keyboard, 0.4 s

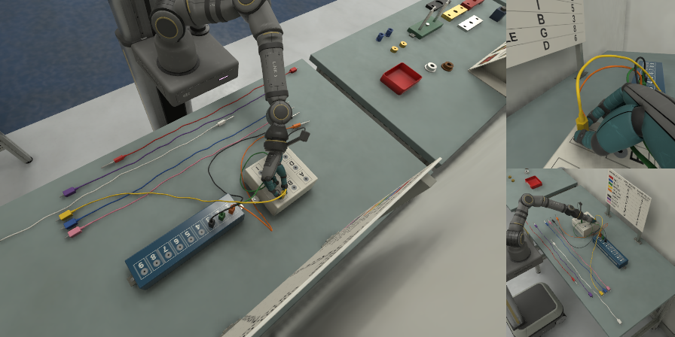R 144 662 292, 49 67 -57, -73 -5 -68, 0, tips 14 31 104, 14 50 105, 6 38 52. Base. Camera 747, 8 87 48, 100 -10 0

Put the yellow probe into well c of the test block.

> a1 r9 s1 x1
